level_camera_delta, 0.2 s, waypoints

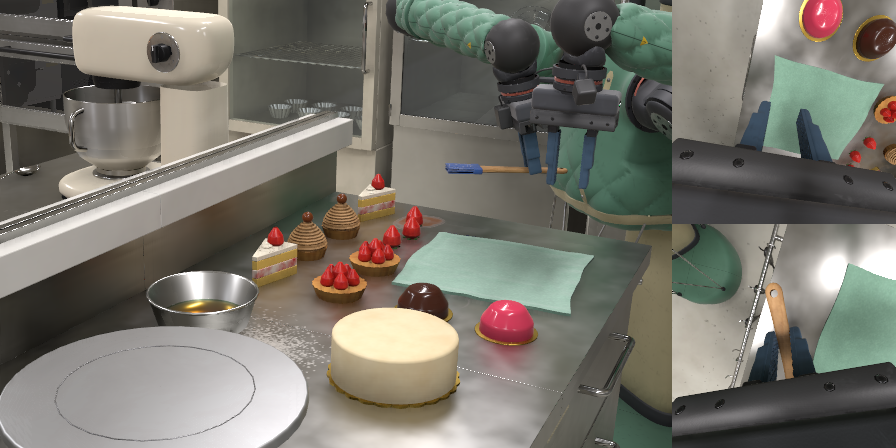R 347 398 1553, 25 97 1, 8 -1 -100, 16. L 327 333 1239, 0 100 0, -93 0 37, 32. Camera 1402, 1 31 95, 100 -3 0

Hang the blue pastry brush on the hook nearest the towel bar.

R491496536502454500484 L500500500
